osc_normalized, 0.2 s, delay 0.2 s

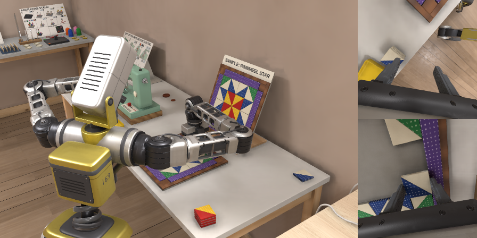R 428 -207 820, 0 -1 -100, 81 -59 0, 55. L 369 180 902, 0 0 -100, -99 17 0, 74. Base. Camera -831 -671 1658, 82 35 -46, 37 -93 -4

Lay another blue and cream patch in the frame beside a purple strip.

[0.000, -0.012, -0.020, 0.000, 0.000, 0.000, 0.11, 0.000, 0.000, 0.000, 0.000, 0.000, 0.000, -0.35, 0.000, 0.000, 0.000]
